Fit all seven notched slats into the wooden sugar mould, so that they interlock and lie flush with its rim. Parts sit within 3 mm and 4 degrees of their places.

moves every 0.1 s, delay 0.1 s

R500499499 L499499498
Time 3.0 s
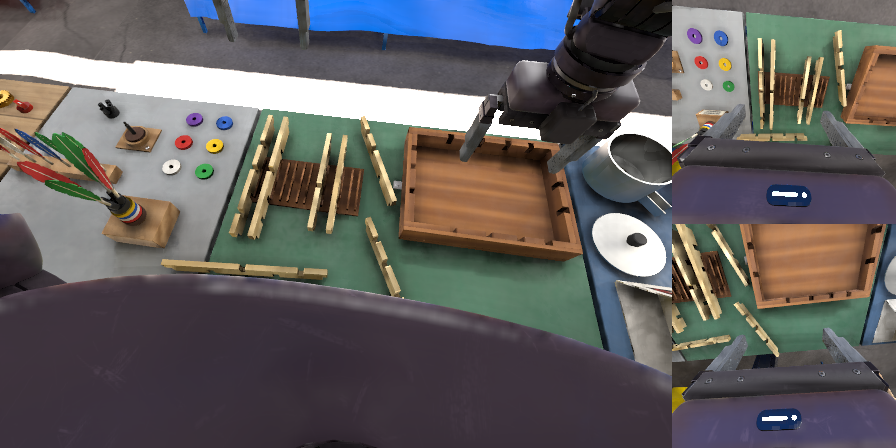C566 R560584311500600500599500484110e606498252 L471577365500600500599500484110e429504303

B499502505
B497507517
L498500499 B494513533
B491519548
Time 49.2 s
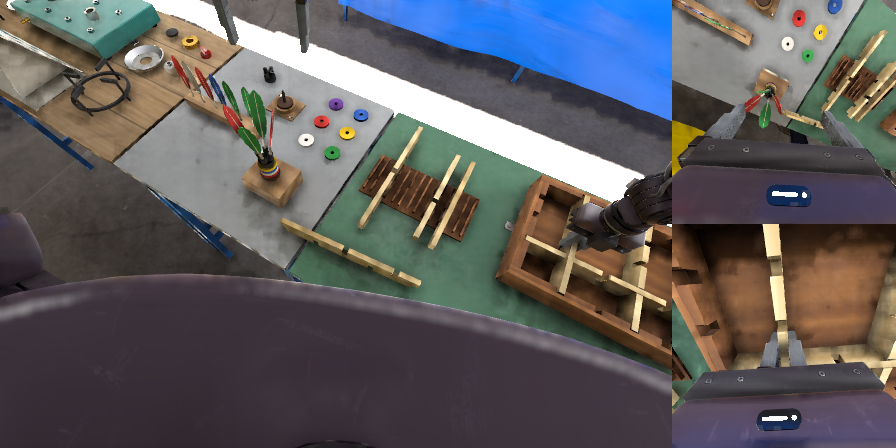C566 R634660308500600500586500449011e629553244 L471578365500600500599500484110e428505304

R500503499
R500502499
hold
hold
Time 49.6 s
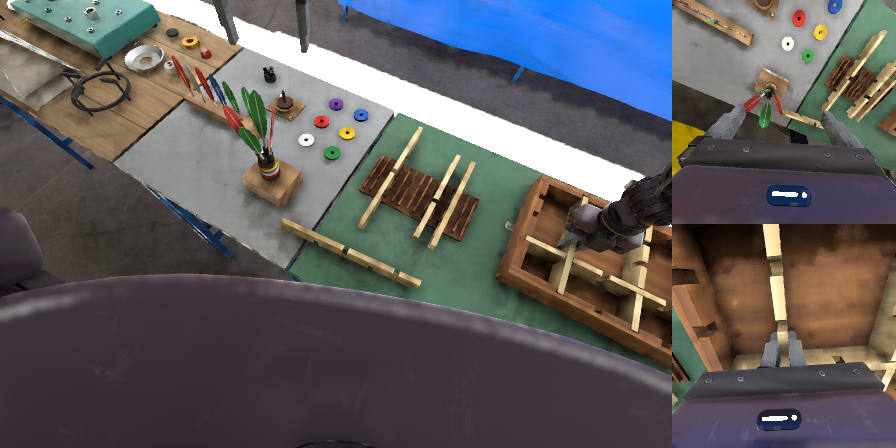C566 R635661309500600500586500449011e629554245 L471578365500600500599500484110e428505304

R499499499
hold
hold
hold
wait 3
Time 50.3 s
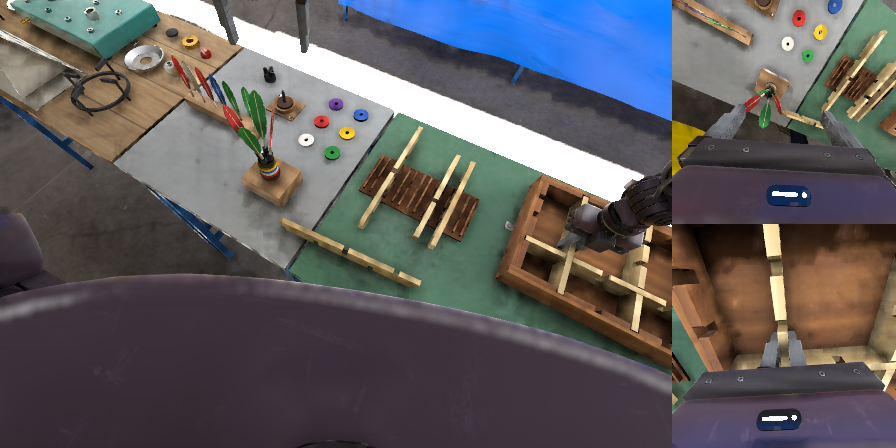C566 R634661308499600500586500449011e629554244 L471578365500600500599500484110e428505304

hold
R499498499500500500516
R499499499
hold
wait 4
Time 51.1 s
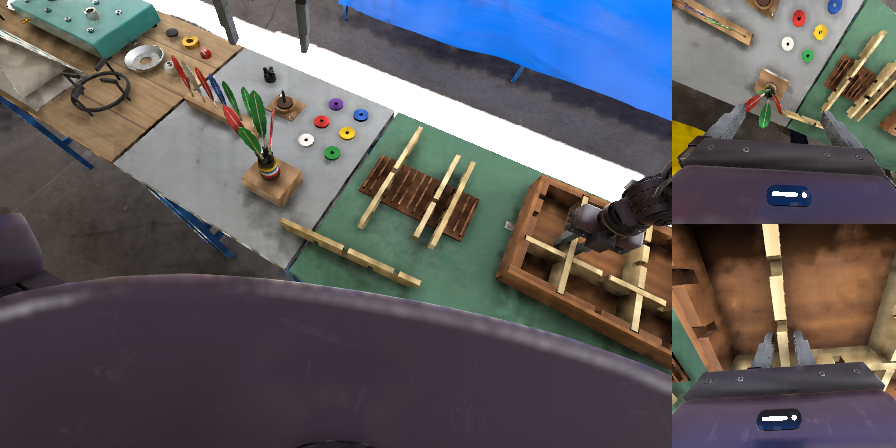C566 R634661308500600500586500449027e629554244 L471578365500600500599500484110e428505304

hold
R499495499
R499490499
R499479499
R496470499500499500500
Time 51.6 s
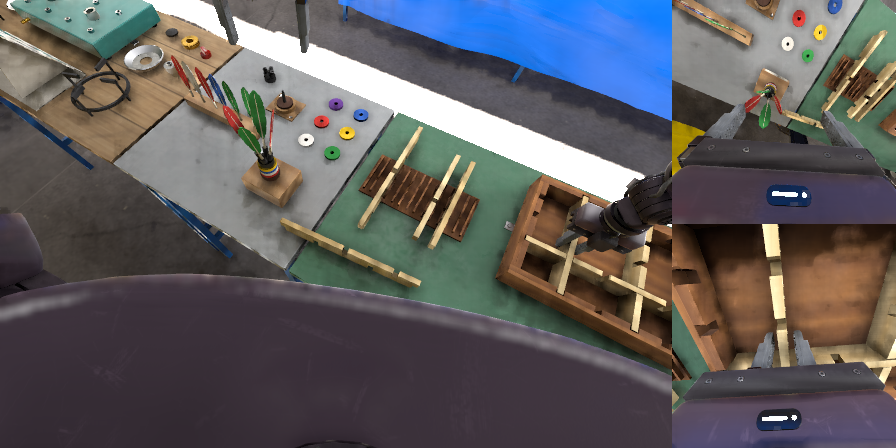C566 R634658308500600500586500449027e629552242 L471578365500600500599500484110e428505304

R487470499500494500500
R476476499500488500500
R464487498500485500500
R455496498500483500500
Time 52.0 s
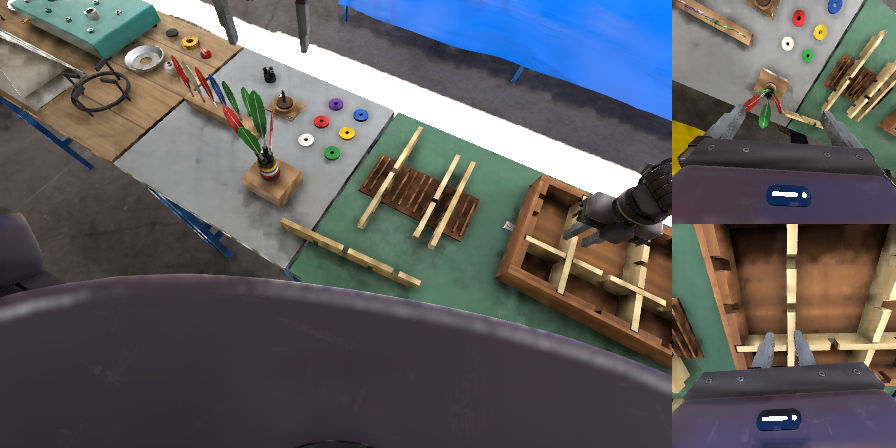C566 R627647308500600500592500460027e630550239 L471578365500600500599500484110e428505304

R452500497500483500500
R453500497500483500500e498499514
R454499498500483500500e497497517
R454497499500483500500
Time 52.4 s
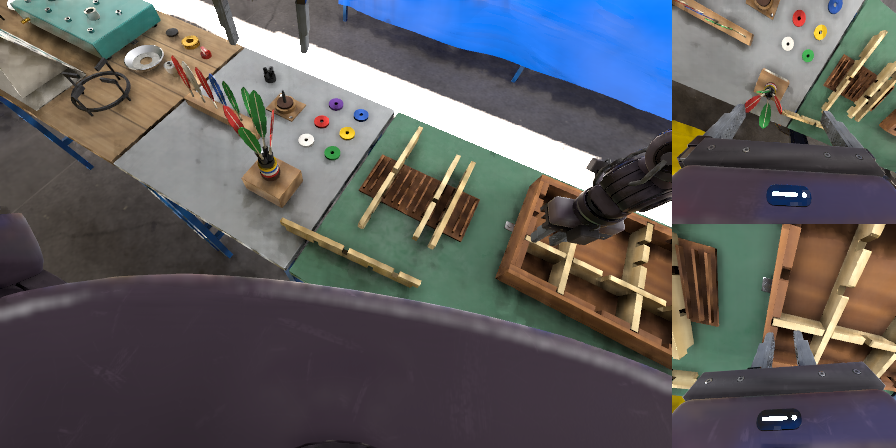C566 R606647307500600500599500486027e629550243 L471578365500600500599500484110e428505304

R454498498500483500500
R453500498500483500500
R454500499500483500500
R456499499500483501500
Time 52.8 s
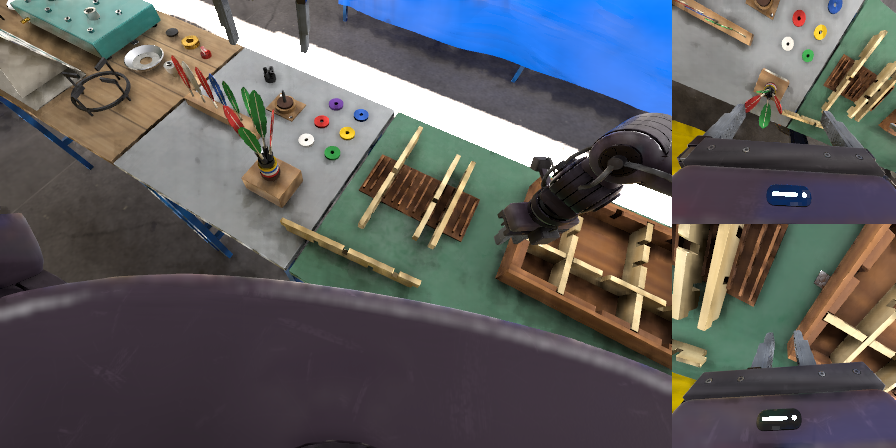C566 R586647307500600500599500513027e626551253 L471578365500600500599500484110e428505304

R456499498500482500500
R455499497500482500500e484501533
R453498497500483500500e481500535
R453497497500483500500e479499535
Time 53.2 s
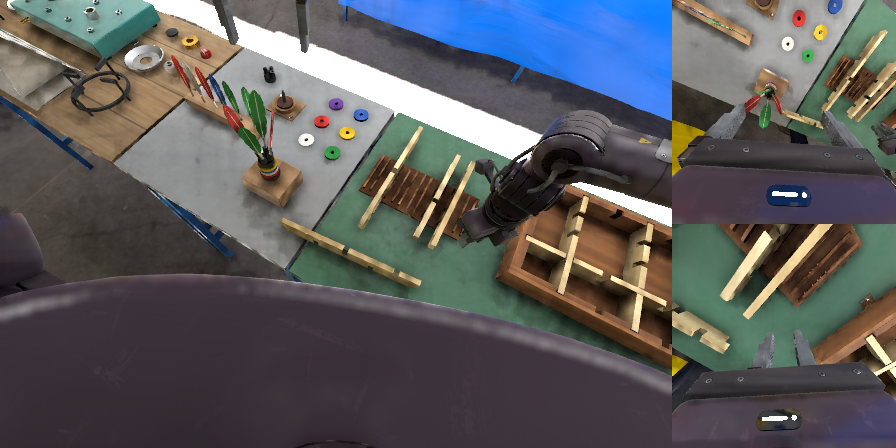C566 R566646306500600500592500539027e620551267 L471578365500600500599500484110e428505304

R454498496500483501500e475500534
R455499497500483501500e471494535
R455500496500483500500e466494536
R454501496500483500500e465499533
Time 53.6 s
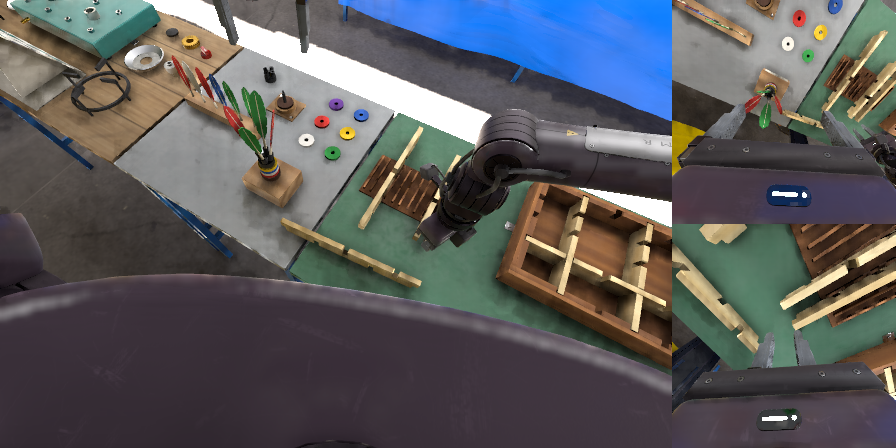C566 R546646305500600500578500562027e607550282 L471578365500600500599500484110e428505304

R453501495500483500500e464502530
R454500496500483500500
R455499496500483500500
R458500498500484501500e460492521
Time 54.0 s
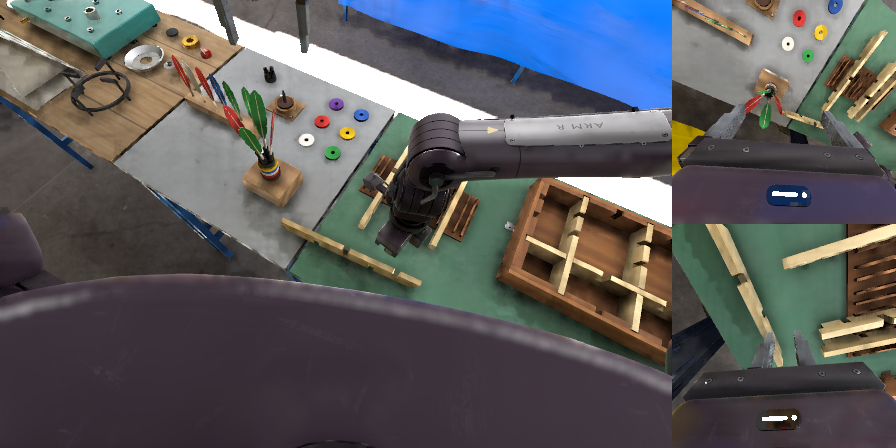C566 R526647303501600499559500581027e590551294 L471578365500600500599500484110e429505303

R464503498500487501500e463491516
R471506497500490500500e469501511
R482509498e481507506
R493509499501499501500e493505502
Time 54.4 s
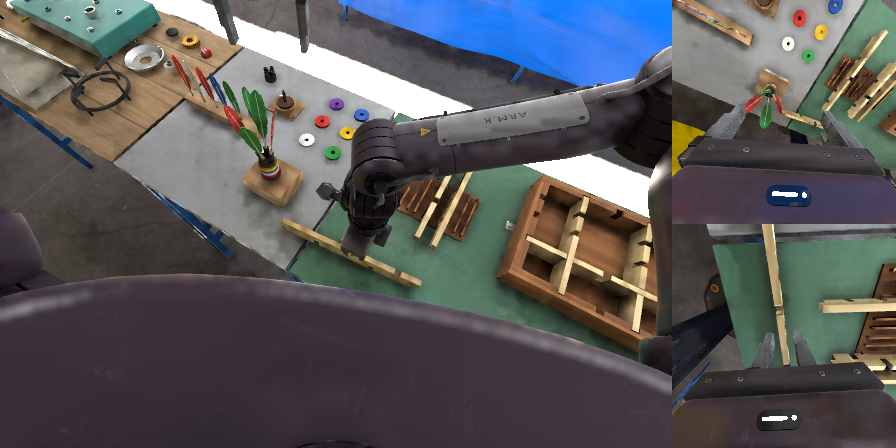C566 R511648302501600499543500590027e577549299 L471578365500600500599500484110e429505303

R499505499
hold
R500500499500500500500
hold
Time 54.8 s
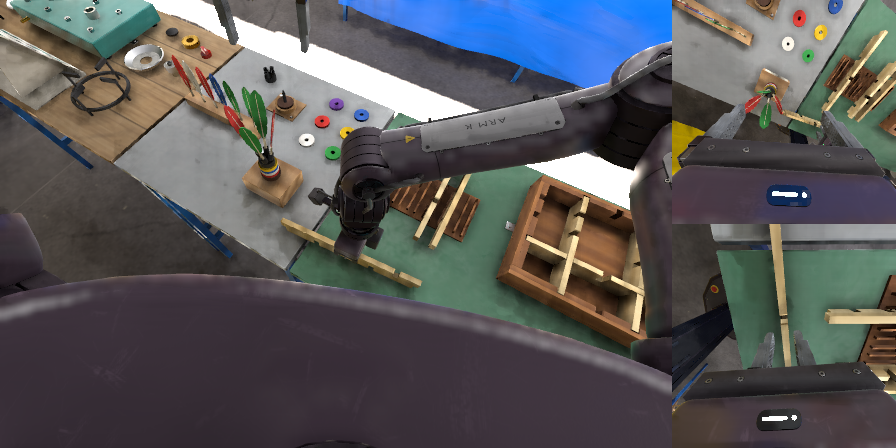C566 R510651302500600500543500590027e576550300 L471578365500600500599500484110e429505304

hold
R501499498
hold
R501501499
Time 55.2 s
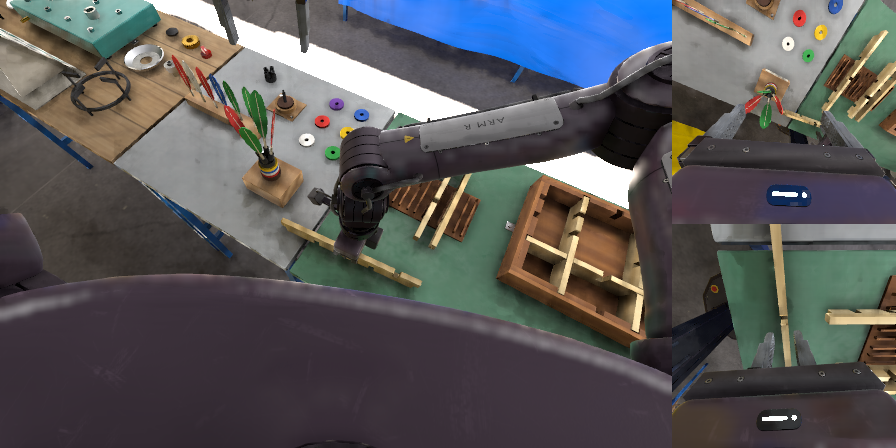C566 R510651302500600500543500590027e576550300 L471578365500600500599500484110e429505303

R501504499
R500509499
R500515499
R501519499
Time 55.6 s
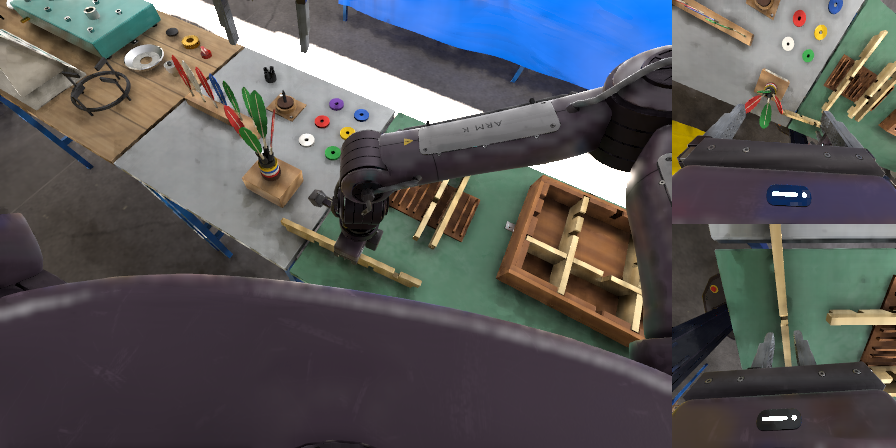C566 R509654302500600500543500590027e575553300 L471578365500600500599500484110e429505304

R502521500
R502517500
R502512499
R500506499
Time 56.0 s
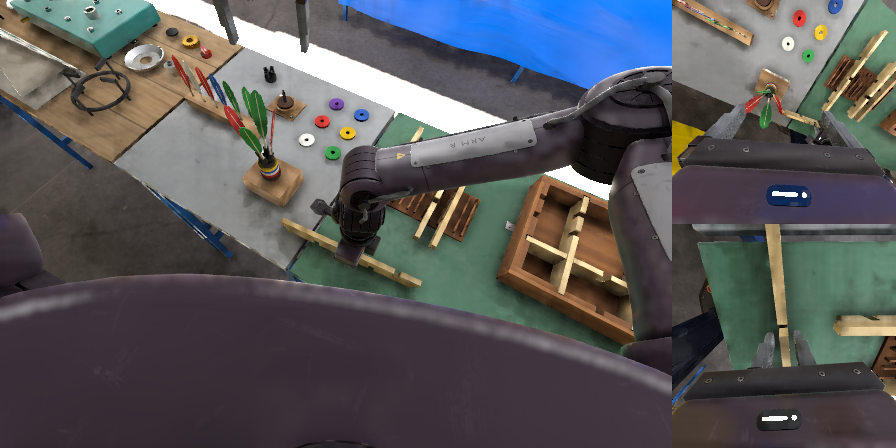C566 R510662302500600500543500590027e574558299 L471578365500600500599500484110e429505303

R500502498
hold
R501499499500500500472
hold
hold
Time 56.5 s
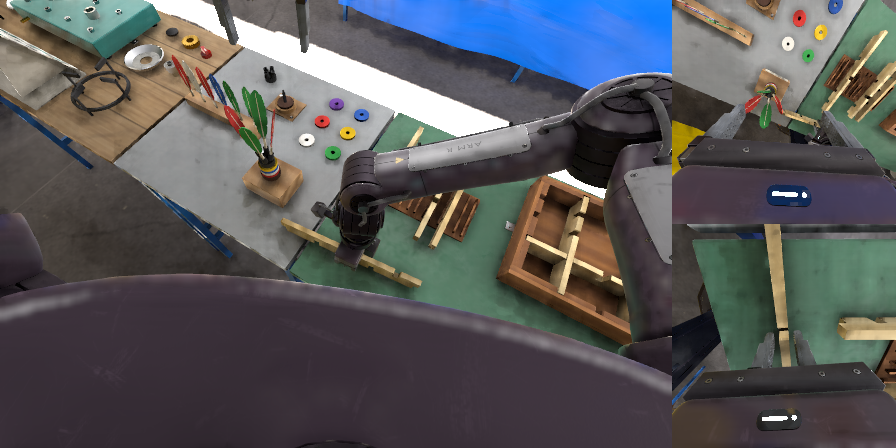C566 R510664302500600500543500590027e574558299 L471578365500600500599500484110e429505304

hold
hold
hold
hold
hold
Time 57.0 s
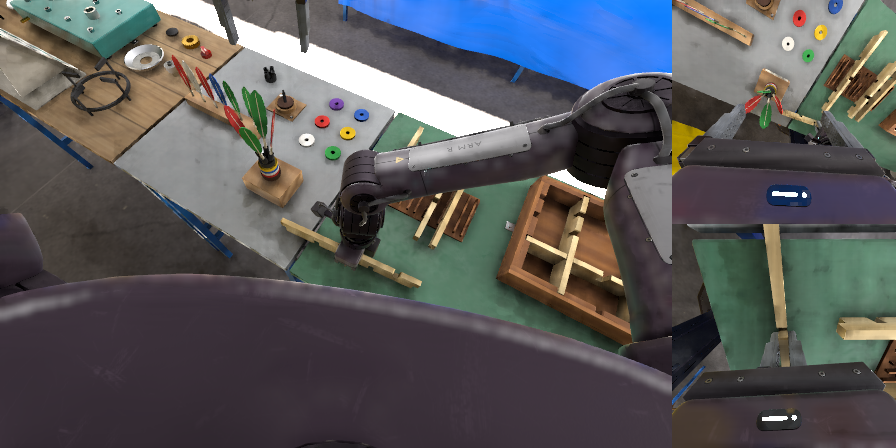C566 R510663302500600500543500590012e574558299 L471578365500600500599500484110e429505303

hold
hold
R502500499
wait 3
R501496499
R501489499
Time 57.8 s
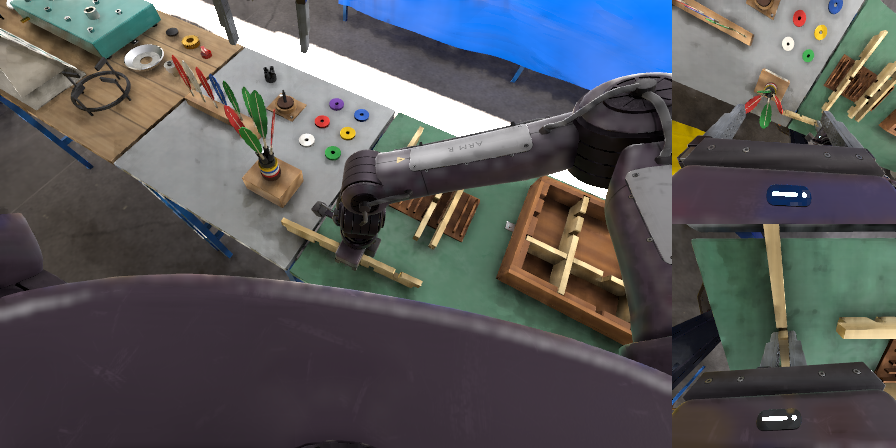C566 R511663302500600500543500590012e575558299 L471578365500600500599500484110e429505304

R500478499
R500469499e506482500
R502462500e506475500
R505461501
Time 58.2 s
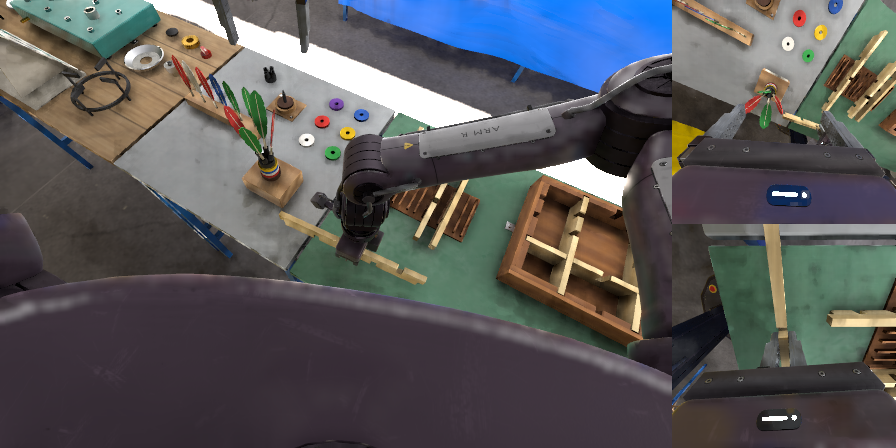C566 R511650303500600500543500590012e577550299 L471578365500600500599500484110e429505303

R519471501
R534485501
R543494501
R546498501500501500500
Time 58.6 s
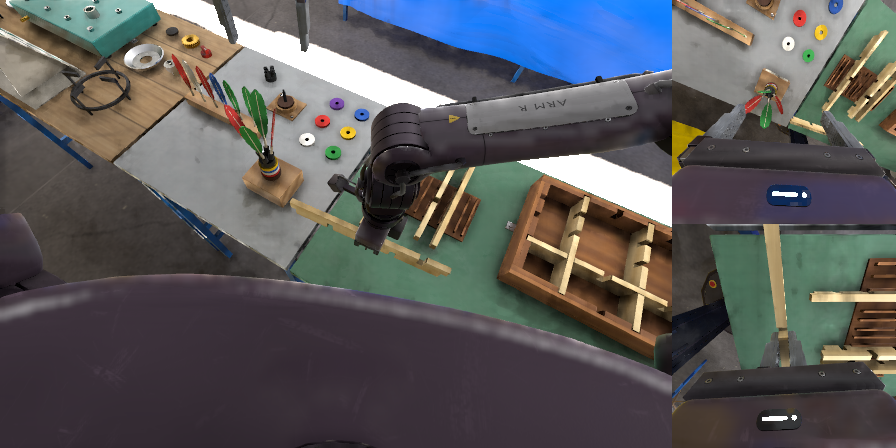C566 R524642304500600500543500590012e590544294 L471578365500600500599500484110e429505303

R546499502e537493477
R546499502500501500500e536493474
R546498502e533495472
R546499501500501499500e531498471
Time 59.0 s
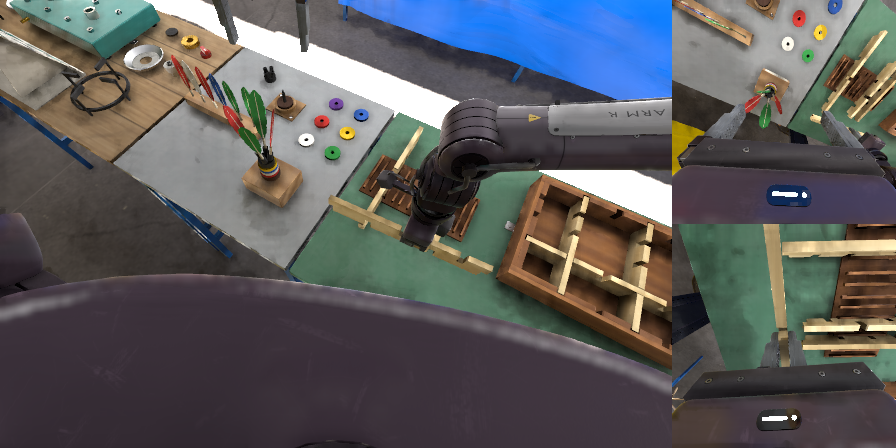C566 R544642305500600500545500590012e607541282 L471578365500600500599500484110e429505303

R545499501e529498470
R544500500500501500500e526498469
R543500501e521499471
R543498502e518499472
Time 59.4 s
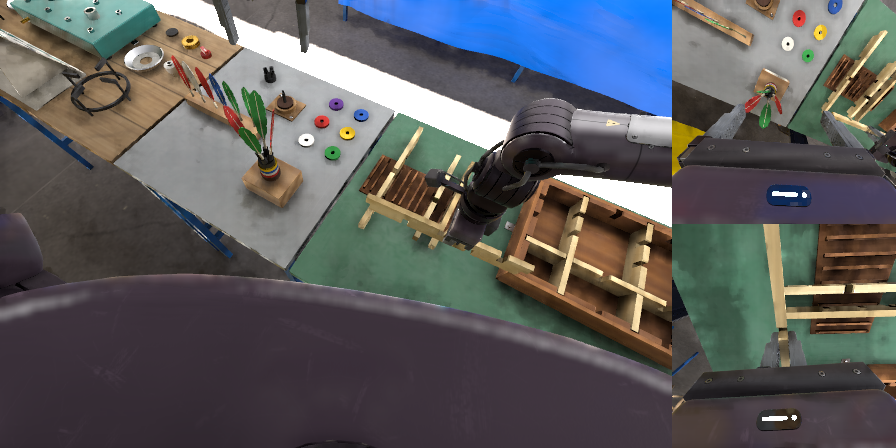C566 R564642306500600500546500589012e619541268 L471578365500600500599500484110e428505304

R544499501500501499500e517500471
R546500501e514502473
R546500502500501500500e510502477
R545500503
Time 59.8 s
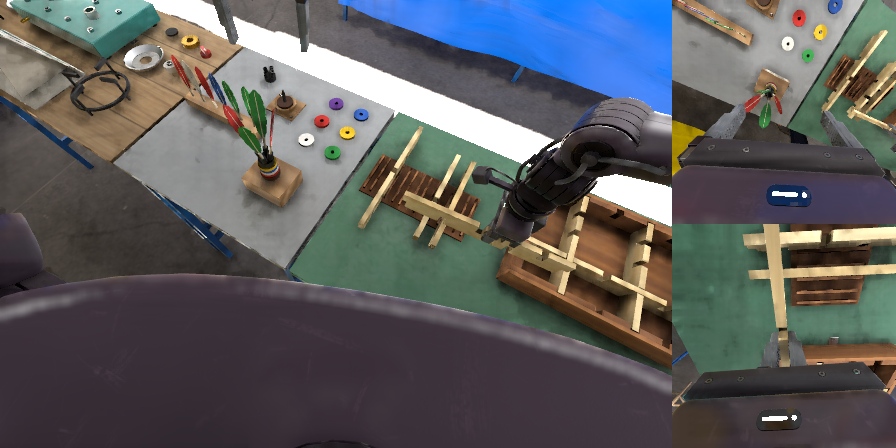C566 R585642308500600499547501589012e625541255 L471578365500600500599500484110e428505304

R544500503500501499500
R543499503500501499500
R543498504
R543498504501501500500
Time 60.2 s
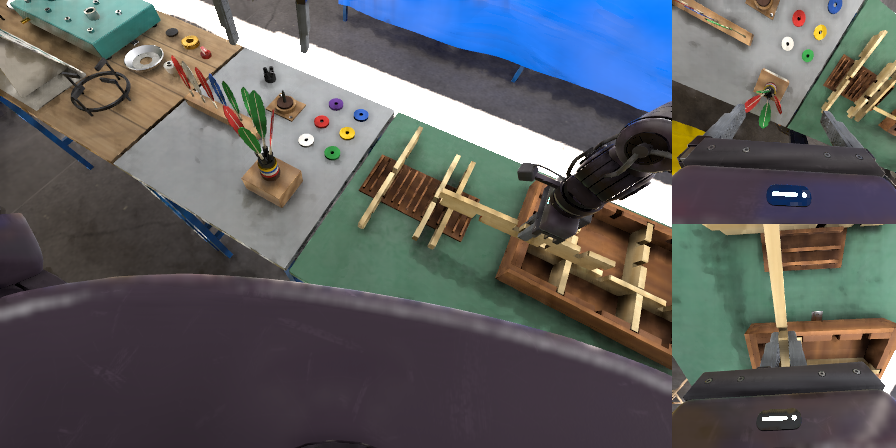C566 R604643310500600499547501588012e628543247 L471578365500600500599500484110e428505304

R542498502
R541498501500501499500e500499499
R541498501e499498503
R540497502500501499500e499499504
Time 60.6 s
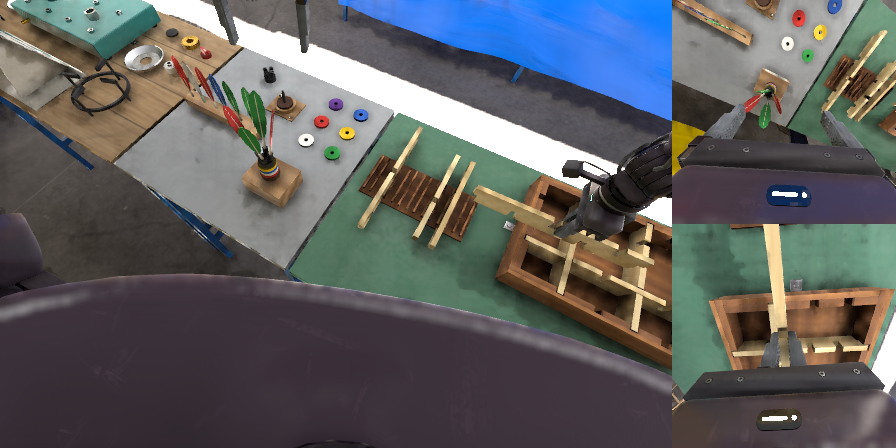C566 R624643311500600500548501588012e629543244 L471578365500600500599500484110e428505304

R542497502e499502505
R543497502500501500500e499504507
R542499501e498503511
R541499501501501499500e496501515
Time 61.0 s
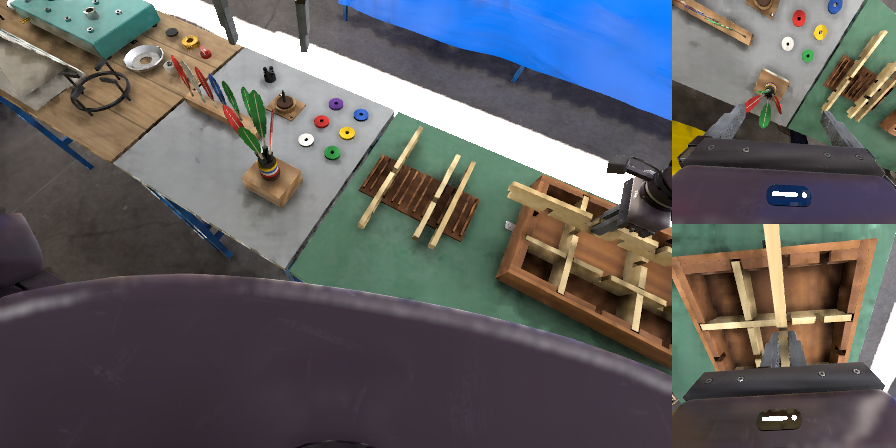C566 R643642312499600499550501587012e629544245 L471578365500600500599500484110e428505304

R541498501e494499519
R540498501500501499500e494503522
R534502502e492511524
R526508501
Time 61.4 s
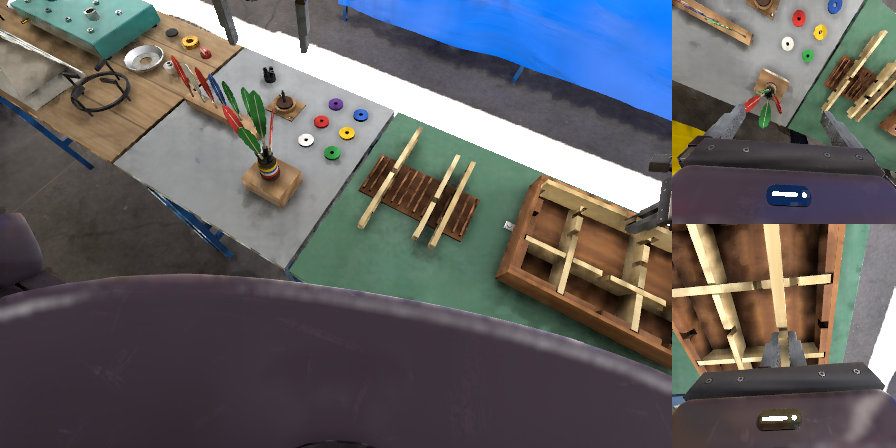C566 R661643314500600499551501586012e626546253 L471578365500600500599500484110e428505304

R515510501
R505509501
R500504499
hold
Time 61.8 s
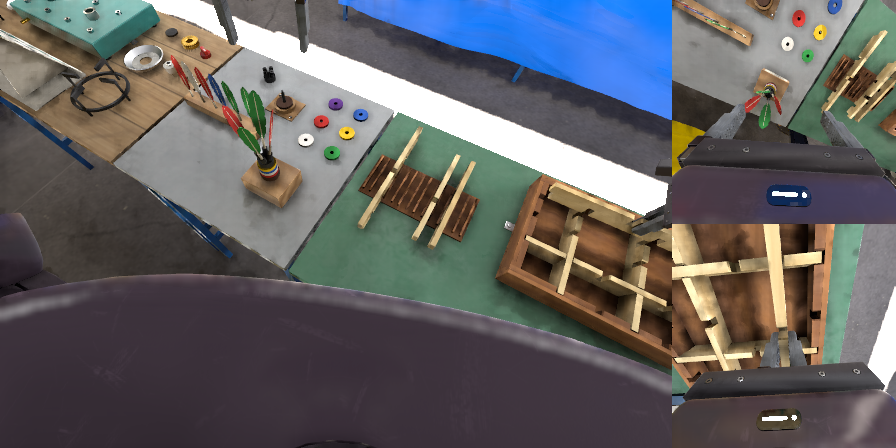C566 R665647314500600499550500586012e624549257 L471578365500600500599500484110e428505303

R498498498
hold
hold
hold
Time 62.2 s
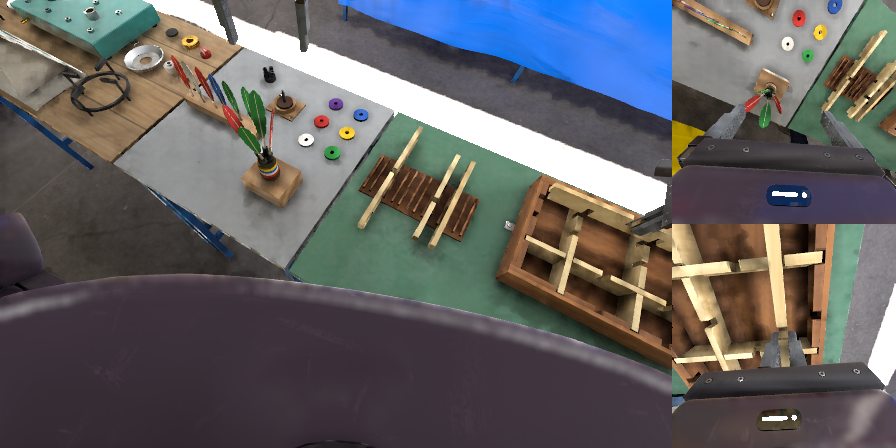C566 R665647314500600500551500586012e624549257 L471578365500600500599500484110e428505304

R497498499
R496497498
R497497498
hold
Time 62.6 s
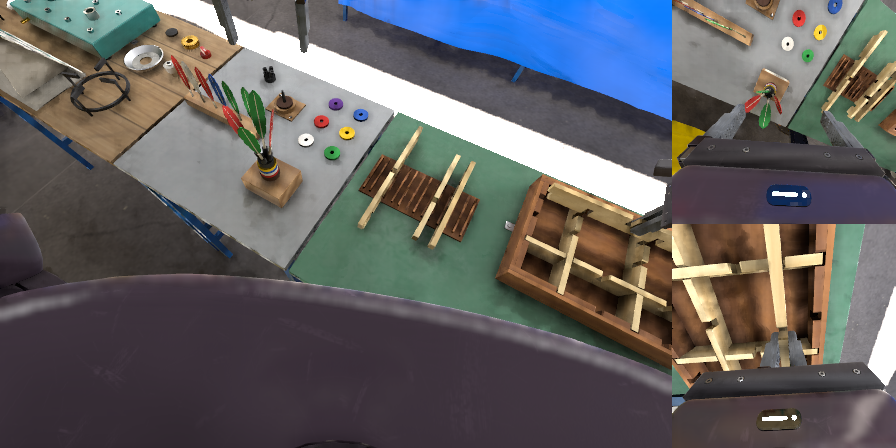C566 R665647314500600500551500586012e625549257 L471578365500600500599500484110e428505304

hold
hold
R499500499
R500502498
R500503498
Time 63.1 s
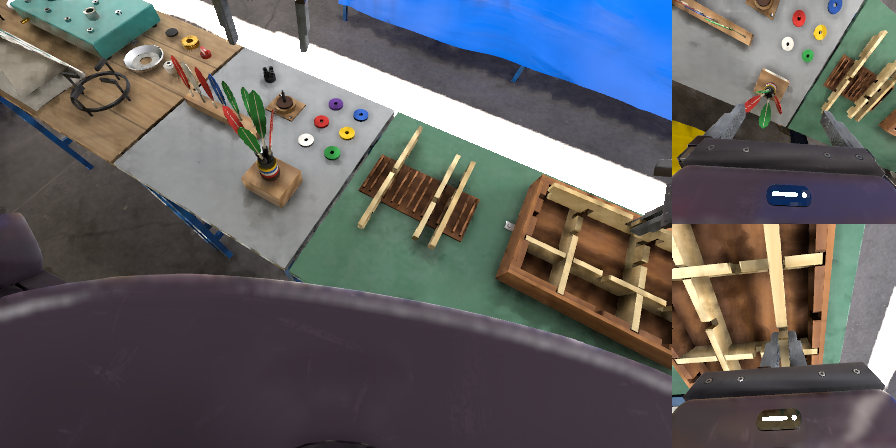C566 R665647314500600500551500586012e624549257 L471578365500600500599500484110e428505304

R500503499
R500504499
R499504498
R498503499
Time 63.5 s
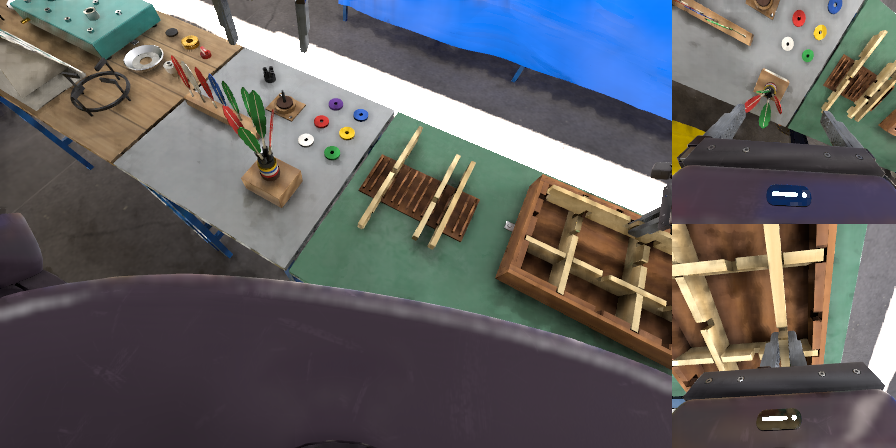C566 R666650314500600499551500586012e624551258 L471578365500600500599500484110e428505304

R498502499
R498502499
R499503499
R499503499
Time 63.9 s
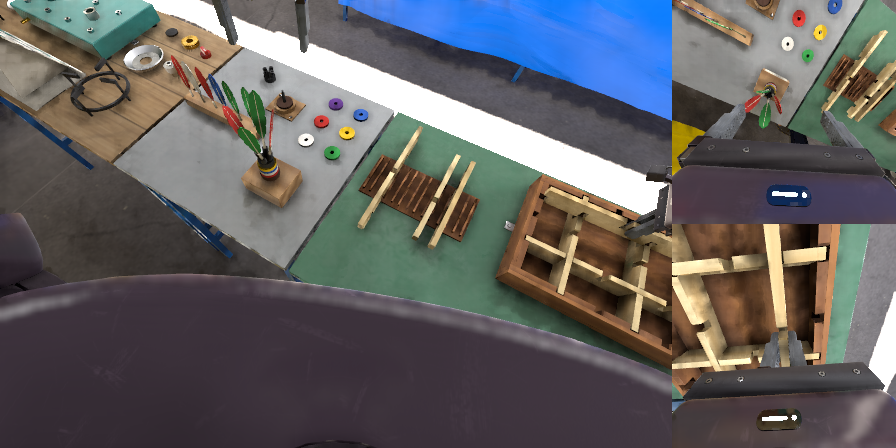C566 R666652315500600500551500586012e623552259 L471578365500600500599500484110e428505304

R499503499
R499502499
hold
hold
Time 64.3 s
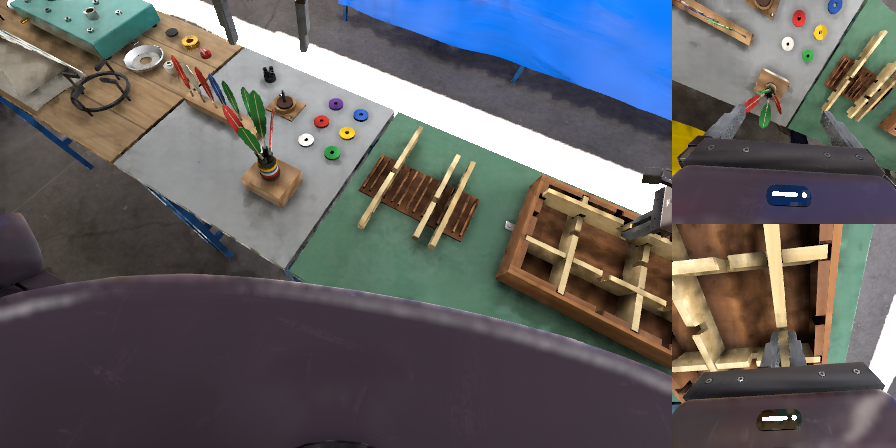C566 R666654315500600500551500586012e623553260 L471578365500600500599500484110e428505304

hold
R498500498
R498502498
R498503498
R499502498
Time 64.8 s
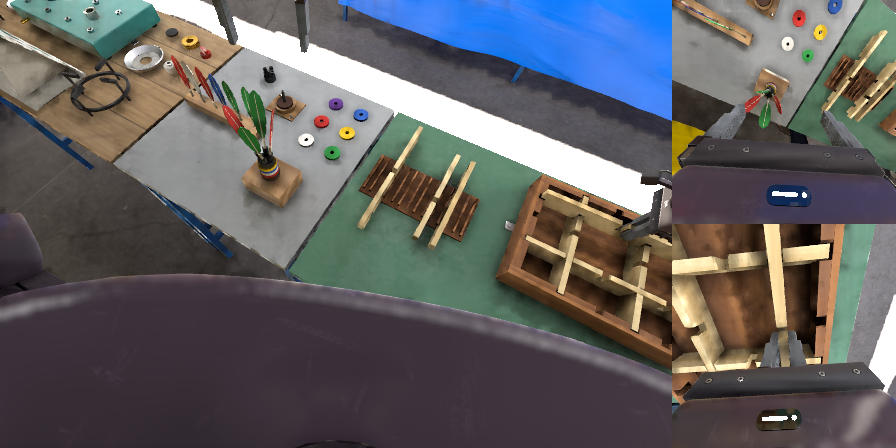C566 R666655315500600500551500586012e623553260 L471578365500600500599500484110e428505304

R499502498
R498503498500500500500
R498505498
R499505499
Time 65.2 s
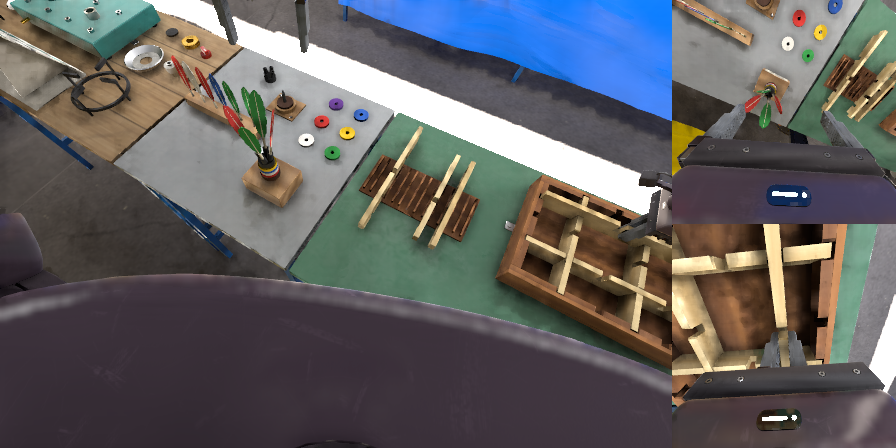C566 R666656315500600500550500586012e623555261 L471578365500600500599500484110e428505304

R499504499
R499503498
R499502498
R499502499
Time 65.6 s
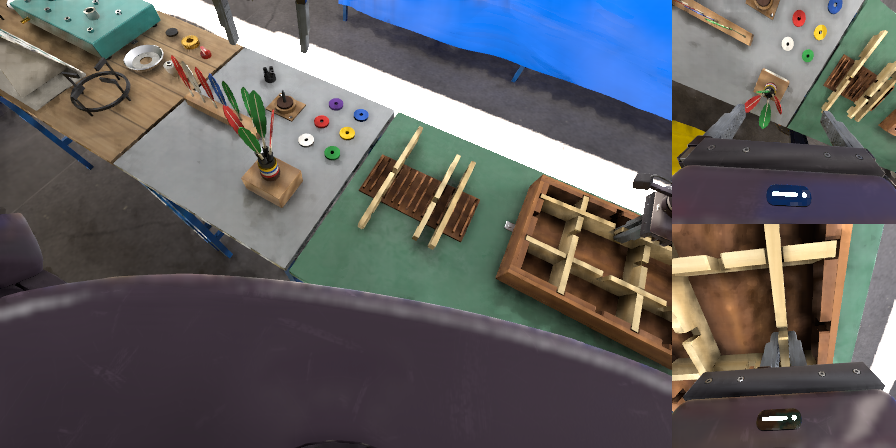C566 R666659315500600500551500586012e622556262 L471578365500600500599500484110e428505304

R499502499
R499502498
R499503498
R499503498
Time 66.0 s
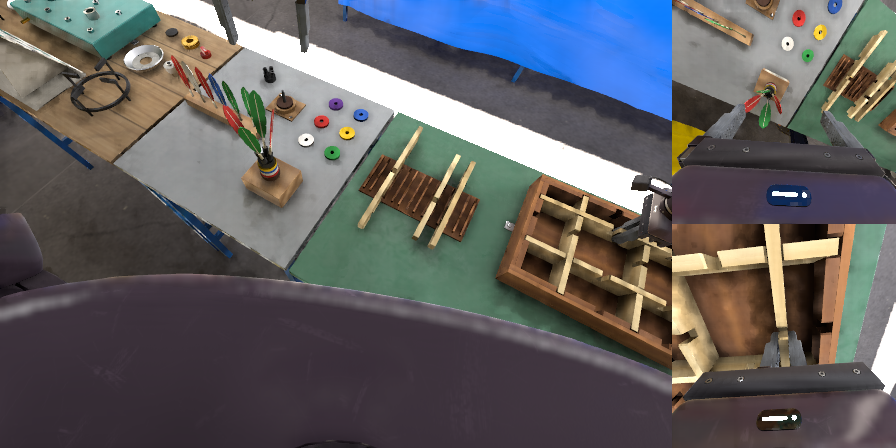C566 R666660315499600500551500586012e622557262 L471578365500600500599500484110e428505304

R499503498
R499504498
R499498499500500500500
hold
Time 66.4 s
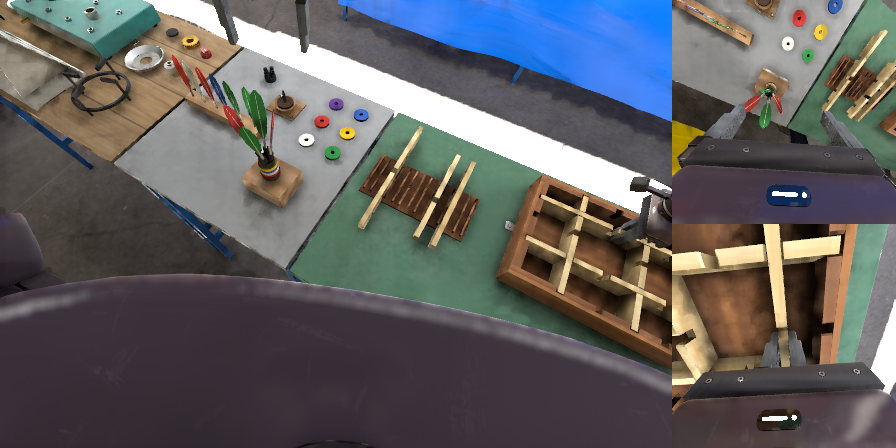C566 R667661315500600500551500586012e622557263 L471578366500600500599500484110e429505304

R499499499
hold
hold
hold
